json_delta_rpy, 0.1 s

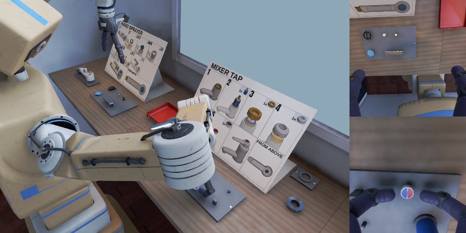R 339 -403 18, 0 0 -100, 0 100 0, 32, tips 0 -25 130, 0 24 130. L 382 147 271, 0 0 -100, 0 -100 0, 126, tips 0 75 146, 0 -74 147. Base. Camera -17 -727 677, 50 61 -62, 77 -64 0

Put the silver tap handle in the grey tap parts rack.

{"right": {"position": {"x": 0.1, "y": 0.3, "z": 12.4}}}
